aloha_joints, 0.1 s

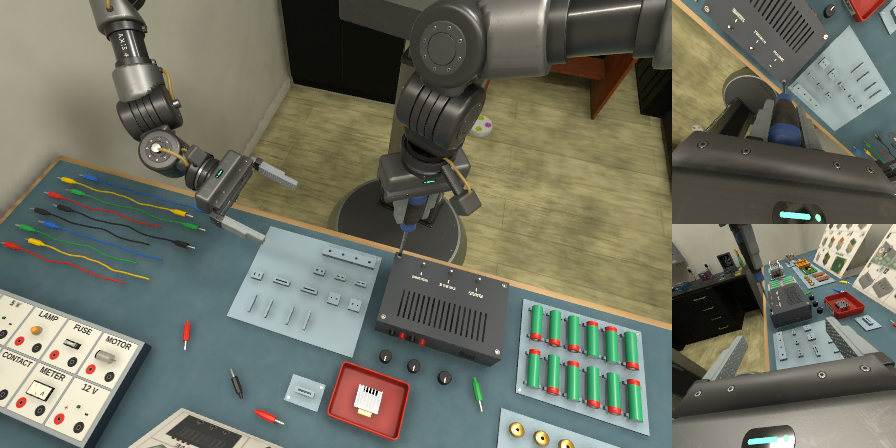R joints 80 40 -121 91 9 40 -114, 512 -85 167, -11 96 -25, 99 12 0, 110. L joints 113 17 -114 121 -65 10 53, 436 129 217, 0 0 -100, 67 -75 0, 29. Torso joints 779. Base. Camera 777 200 719, -45 -28 -85, -50 87 -2
[1.964, 0.302, -1.989, 2.111, -1.133, 0.172, 0.928, 0.27, 1.404, 0.690, -2.109, 1.597, 0.166, 0.702, -1.995, 1.00, 0.779, 0.000, 0.000, 0.000]

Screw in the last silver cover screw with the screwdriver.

[1.975, 0.299, -2.015, 2.115, -1.106, 0.168, 0.476, 0.00, 1.405, 0.689, -2.108, 1.596, 0.165, 0.702, -1.994, 1.00, 0.778, 0.000, 0.000, 0.000]
